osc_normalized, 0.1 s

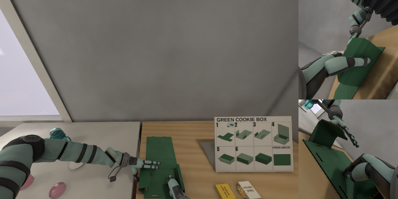R 400 -46 771, 47 18 -86, 80 33 51, 0, tips 11 43 101, 17 41 105, 3 44 104. L 444 75 798, 22 -45 -86, 3 89 -46, 81, tips 73 -22 84, 22 -120 82, 4 -129 86. Base. Camera 160 13 1382, 87 11 -48, 12 -99 -2

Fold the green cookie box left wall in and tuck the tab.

[0.000, 0.000, 0.000, 0.000, 0.000, 0.000, 1.00, 0.000, 0.000, 0.000, 0.000, 0.000, 0.000, 0.000, 0.000, 0.000, -0.020, -0.028, -0.032, -0.007, 0.101, 0.003, -0.86, 0.000, 0.000, 0.000, 0.000, 0.000, 0.000, 0.000, 0.000, 0.000, 0.000, 0.000, 0.000]
